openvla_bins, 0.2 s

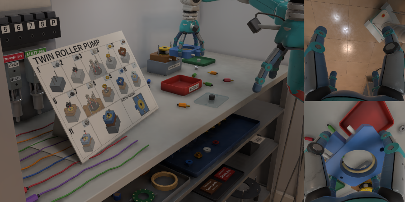R 151 -209 1417, 0 93 38, -82 -22 53, 114, tips 0 -64 124, 65 0 124, 0 64 125, -66 0 124. L 272 -32 667, 0 93 37, -19 -37 91, 126, tips 0 73 123, 73 0 123, 0 -73 123, -73 0 123. Base. Camera 484, 1 -93 -37

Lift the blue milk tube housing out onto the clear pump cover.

142 150 102 128 128 128 201 128 128 128 128 128 128 128 128 128 128 128 128 128 128 128 128 128 128 255 128 128 128 128 128 128 128 128 128 128 128 128 128 128 128
